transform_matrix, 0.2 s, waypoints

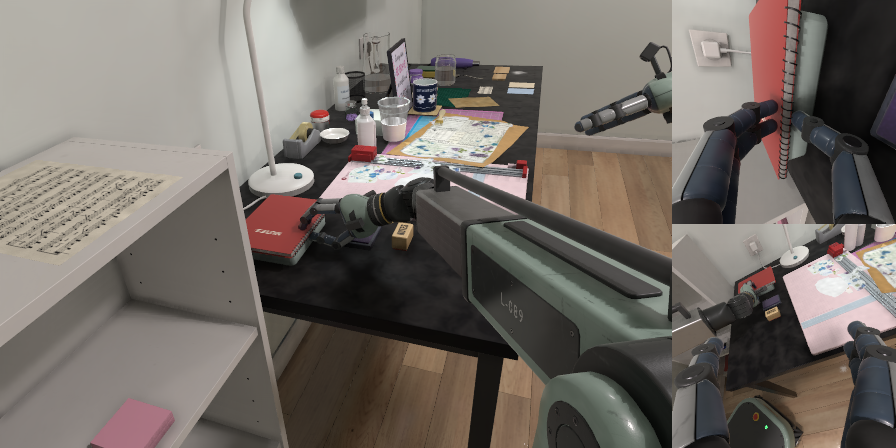R 552 -303 247, 61 62 -50, 54 -78 -32, 126, tips 0 -75 146, 12 74 147, -12 74 147. L 793 130 45, 65 65 -40, -29 -28 -91, 14, tips 0 16 146, 12 -14 148, -12 -14 148. Camera -8 399 562, 79 -32 -52, -41 -91 -7
right matrix: 0.583 0.538 0.609 0.552 0.075 -0.782 0.619 -0.303 0.809 -0.315 -0.496 0.247; gripper: 0.126; thumb: 0.000 -0.075 0.146; index: 0.012 0.074 0.147; middle: -0.012 0.074 0.147
left matrix: 0.705 -0.288 0.648 0.793 -0.709 -0.284 0.645 0.130 -0.002 -0.914 -0.405 0.045; gripper: 0.014; thumb: 0.000 0.016 0.146; index: 0.012 -0.014 0.148; middle: -0.012 -0.014 0.148

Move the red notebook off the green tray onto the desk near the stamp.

right matrix: 0.583 0.538 0.609 0.552 0.076 -0.782 0.619 -0.303 0.809 -0.315 -0.497 0.247
left matrix: 0.705 -0.254 0.662 0.793 -0.709 -0.253 0.658 0.130 0.000 -0.934 -0.358 0.046; gripper: 0.000; thumb: 0.000 -0.012 0.130; index: 0.012 0.009 0.136; middle: -0.012 0.009 0.136
